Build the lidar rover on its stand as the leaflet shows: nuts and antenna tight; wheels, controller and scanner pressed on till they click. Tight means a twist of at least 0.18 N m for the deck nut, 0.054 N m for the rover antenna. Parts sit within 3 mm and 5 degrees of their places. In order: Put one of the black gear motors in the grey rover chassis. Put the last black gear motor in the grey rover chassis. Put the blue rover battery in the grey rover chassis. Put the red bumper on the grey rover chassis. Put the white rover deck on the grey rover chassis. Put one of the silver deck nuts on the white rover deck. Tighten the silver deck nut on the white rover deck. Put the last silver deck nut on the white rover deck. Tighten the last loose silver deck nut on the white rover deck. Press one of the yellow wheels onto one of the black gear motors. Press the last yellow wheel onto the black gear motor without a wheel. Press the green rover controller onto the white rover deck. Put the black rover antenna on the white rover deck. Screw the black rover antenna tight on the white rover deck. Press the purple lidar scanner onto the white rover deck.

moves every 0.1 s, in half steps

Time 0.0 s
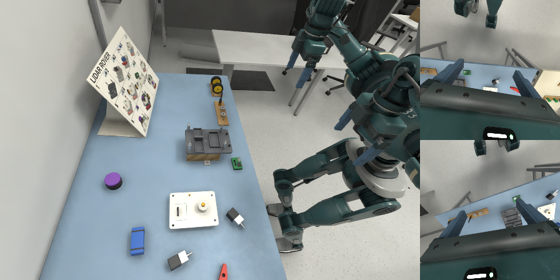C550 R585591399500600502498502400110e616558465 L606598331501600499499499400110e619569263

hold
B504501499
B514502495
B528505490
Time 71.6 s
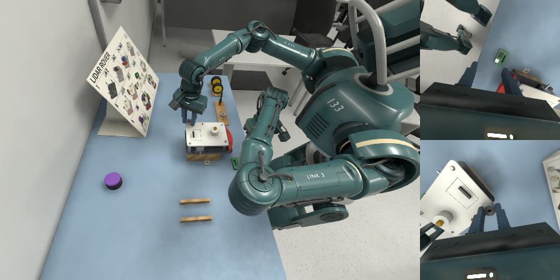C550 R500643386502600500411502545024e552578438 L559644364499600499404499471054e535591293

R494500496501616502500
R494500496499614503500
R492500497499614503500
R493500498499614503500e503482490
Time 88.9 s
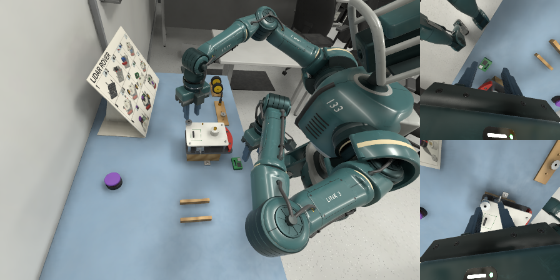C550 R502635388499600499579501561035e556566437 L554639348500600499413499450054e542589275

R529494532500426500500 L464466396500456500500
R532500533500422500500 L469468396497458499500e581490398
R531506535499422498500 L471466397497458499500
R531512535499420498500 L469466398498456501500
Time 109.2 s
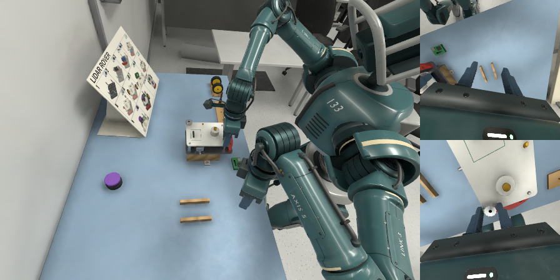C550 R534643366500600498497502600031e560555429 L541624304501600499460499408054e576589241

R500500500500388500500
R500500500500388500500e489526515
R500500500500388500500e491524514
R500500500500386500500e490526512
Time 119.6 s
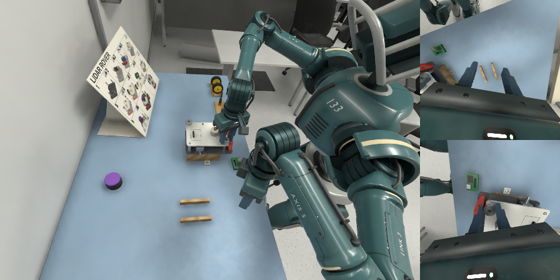C550 R534643367501600501412502453024e555570437 L541624305501600499460499408054e576589242

R501500497500614500500e507478491
R501500497500612500500e506476489
R501500497500614500500e508474488
R499500498500614500500e508474486
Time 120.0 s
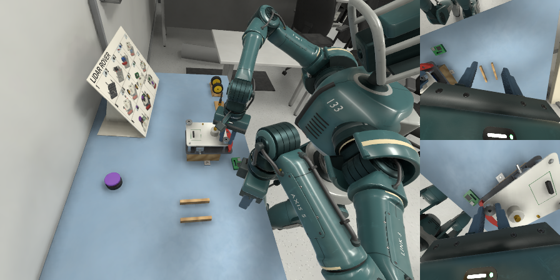C550 R534643367501600499410502543024e556565435 L541624305501600499460499408054e576589242

R499498498500614500500e509474486
R499498498500614500500e511472485
R499498498500614500500e513472482
R499498498500614500500e514470482
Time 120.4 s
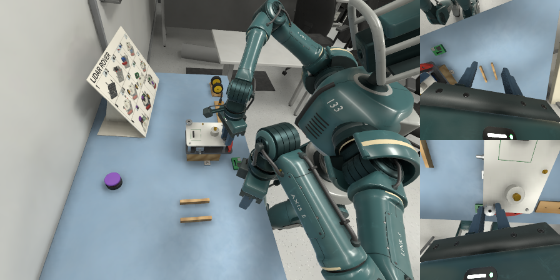C550 R535643367501600499471502596024e559559432 L541624304501600499460499408054e576589242

R499500498500612500500
R499500498500616500500
R499500498500614500500
R499500498500612500500
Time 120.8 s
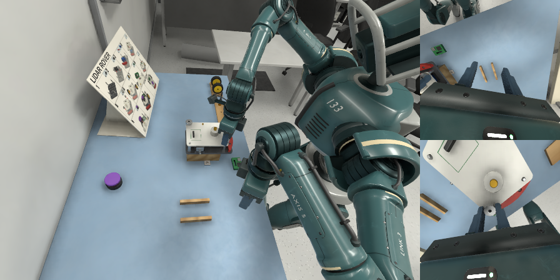C550 R535643366499600498552502585024e562553427 L541624304501600499460499408054e576589242

R499498498500614500500
R500498500500614500500
R500498500500616500500
R500498500500612500500
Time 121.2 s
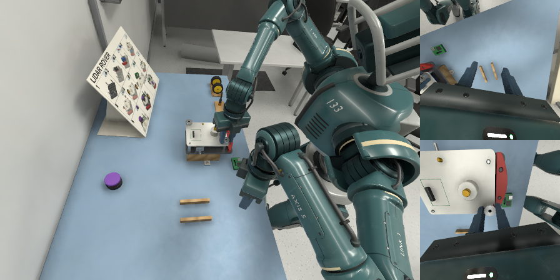C550 R535643366498600499598502519024e566547421 L541624304501600499460499408054e576589242

R500498500500614500500
R500498500500606500515
R500498500502568499507
hold
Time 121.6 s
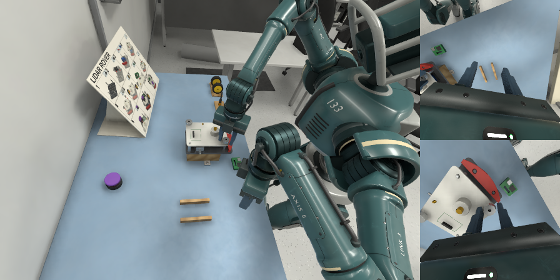C550 R535643366498600500592502460031e571542414 L541624304501600499460499408054e576589242

hold
R501502502500500500500
hold
hold
hold
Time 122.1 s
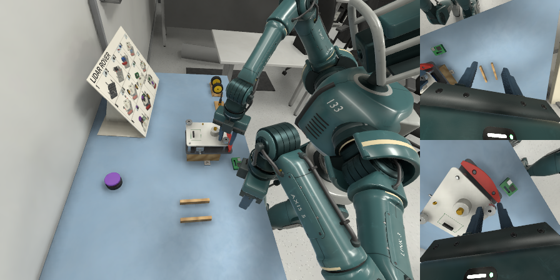C550 R535643366498600501591502459031e571542414 L541624304501600499460499408054e576589242

R500500500500456500500
R499500498500414500500
R500500500500396500500
R500500500500396500500
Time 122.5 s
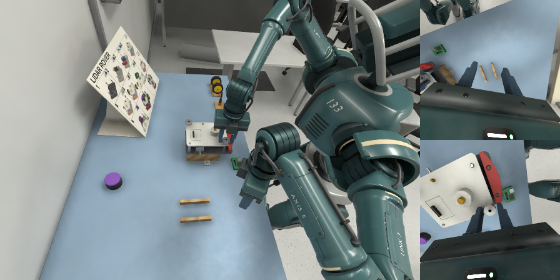C550 R534643366498600500600502497031e568545419 L541624304501600499460499408054e576589242

R500500500500394500500
R500500500500396500500
R500500500500396500500
R500500500500396500500
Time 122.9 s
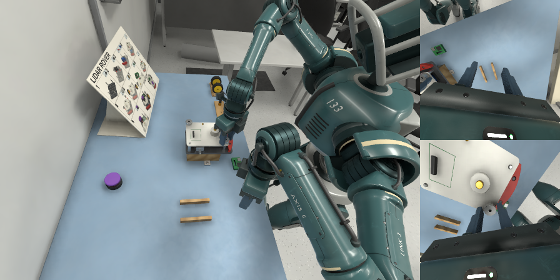C550 R535643366499600499573502568031e563551426 L541624304501600499460499408054e576589242

R500500500500396500500e484524521
R500500500500396500500e486522518
R500500500500396500500e486526518
R500500500500396500500e486528518
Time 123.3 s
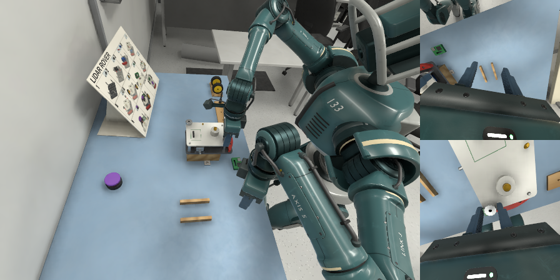C550 R535642366500600499496501600031e560557430 L541624304501600499460499408054e576589241

R499500498500396500500e487528518
R499500498500396500500e489528515
R500502500500394500500e491528514
R500502500500396500500e491524514
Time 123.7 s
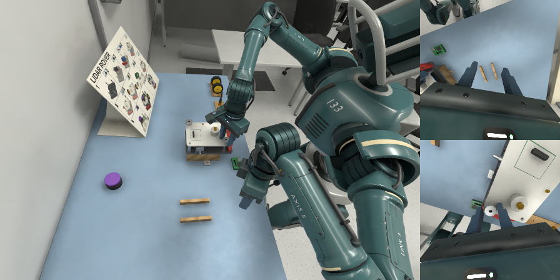C550 R534643366501600499428501569031e557563433 L541624304501600499460499408054e576589242

R501500502500396500500e492524512
R500500500500396500500e492522512
R500502500499396498500e493524509
R500500500500394500500
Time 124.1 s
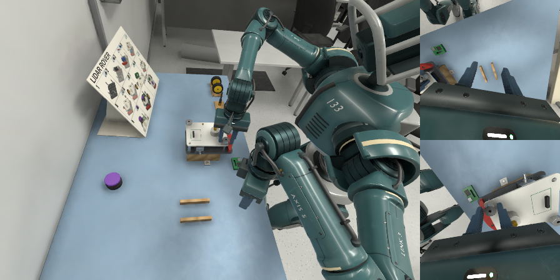C550 R534643366502600500400502510031e555567436 L541624304501600499460499408054e576589242

R500500500500394500500
R500500500500394500500
R500500500500396500500
R500500500500402500500
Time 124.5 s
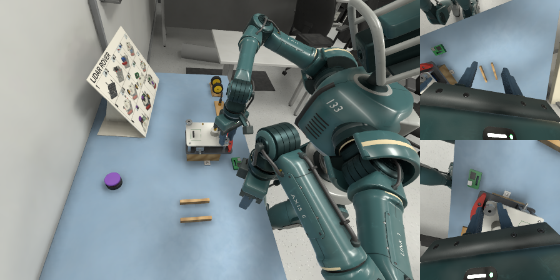C550 R534643366501600501428502430031e554573438 L541624304501600499460499408054e576589242

R500500500500438500500
R500500500500476500500
hold
R500500500500500500493
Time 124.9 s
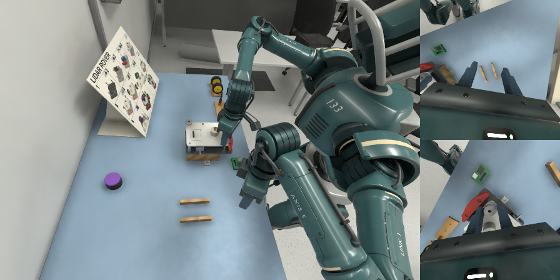C550 R534643366501600501450502413031e554574438 L541624304501600499460499408054e576589242

hold
hold
R500500500500500500493
Re501492497
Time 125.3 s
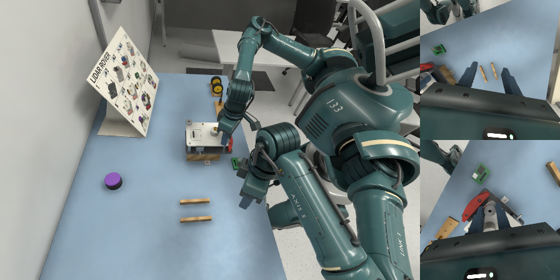C550 R534643366501600501450502413025e554574438 L541624304501600499460499408054e576589242

hold
R500500500500508500500
R499500498500542500500
R499500498500580500500
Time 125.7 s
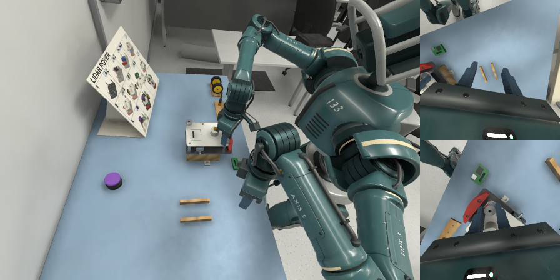C550 R534643366501600501446502416025e554573438 L541624304501600499460499408054e576589242

R499500498500600500500
R500500500500604500500
R500500500500604500500e507476491
R500500500500604500500e508474488
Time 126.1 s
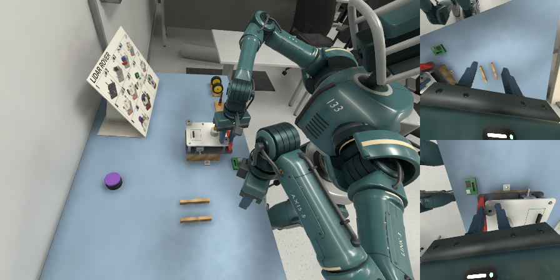C550 R534643366502600500404502472025e555569436 L541624304501600499460499408054e576589242

R500500500500604500500e506476489
R500500500500602500500e506478489
R499500498500604500500e508476488
R499500498500604500500e509476486
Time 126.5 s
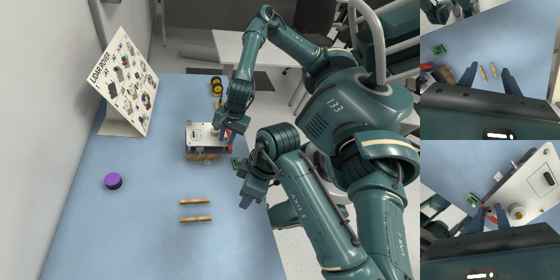C550 R534643366501600499411502546025e557564434 L541624304501600499460499408054e576589242

R499500498500602500500e509476486
R499500498500602500500e509476486
R499500498500590500500e509478486
R499500498500574500500
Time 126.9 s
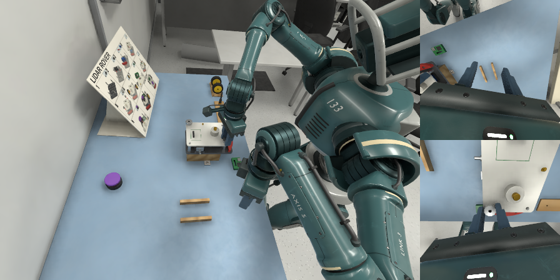C550 R534643366501600498466502594025e559559431 L541624304501600499460499408054e576589242

R502500499500566500500
R502500499500564500500
R502500499500566500500
R502500499500566500500
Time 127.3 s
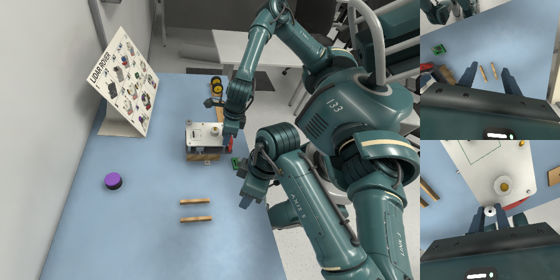C550 R534643367500600498519502598024e560555429 L541624304501600499460499408054e576589242

R502500499500566500500
R502500499500560500500
R500500500500540500500
hold
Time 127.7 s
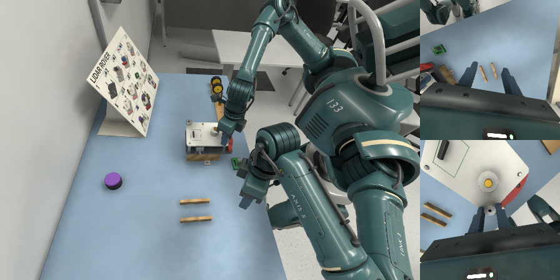C550 R535643366499600499556502583025e562552427 L541624304501600499460499408054e576589242

R498500501500504500500
hold
R498500501500506500500
R498500501500528500500
